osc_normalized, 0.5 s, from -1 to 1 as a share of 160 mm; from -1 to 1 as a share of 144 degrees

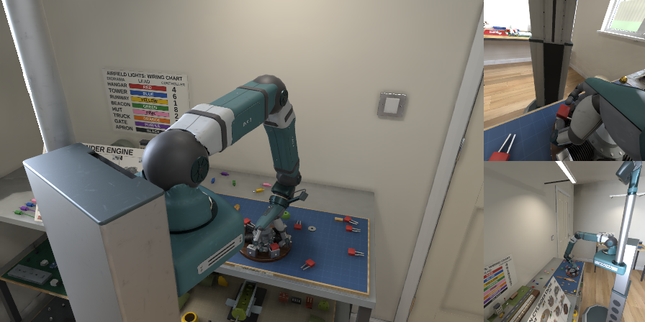R 405 25 48, -22 -49 -84, -90 44 -1, 22, tips 16 21 107, 17 72 107, 6 43 74. Base. Camera -278 -458 794, 66 59 -47, 66 -75 -1

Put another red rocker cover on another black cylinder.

[-0.001, 0.003, 0.150, 0.000, 0.000, 0.000, 0.57, 0.000, 0.000, 0.000, 0.000, 0.000, 0.000, 0.000, 0.000, 0.000, 0.000, 0.000, 0.000]
